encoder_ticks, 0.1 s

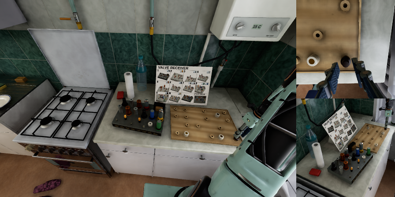R joints 41 43 -3 94 4 43 -60, 417 -366 70, 0 1 -100, 24 -97 -1, 34. Torso joints 432. Base. Camera 2 143 713, 72 7 -69, 10 -100 0
2516,2541,2010,3121,2091,2534,1361,34,432,0,0,2048

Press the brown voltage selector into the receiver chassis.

2517,2554,2011,3123,2092,2519,1361,34,432,0,0,2048
